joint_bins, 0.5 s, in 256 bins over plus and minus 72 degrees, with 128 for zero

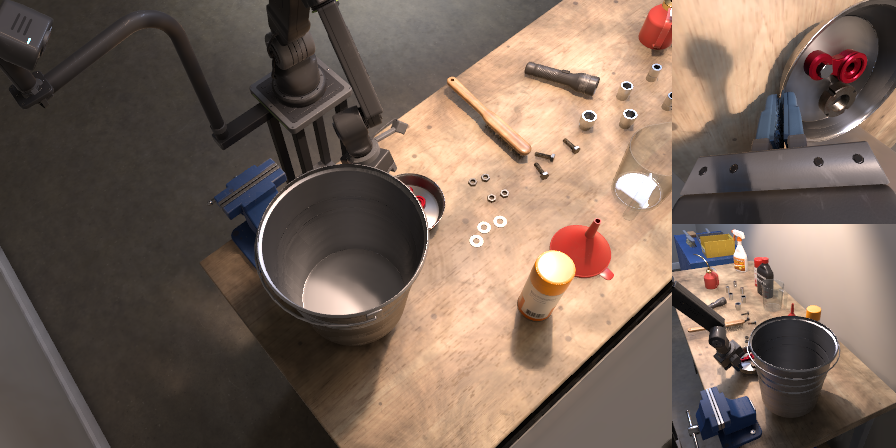R joints 5 15 127 21 20 51, 374 -58 37, 34 9 -93, 90 24 36, 5. Camera 897 -462 1067, -44 24 -87, 62 78 -10

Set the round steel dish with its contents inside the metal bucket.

122 111 120 110 151 153 0
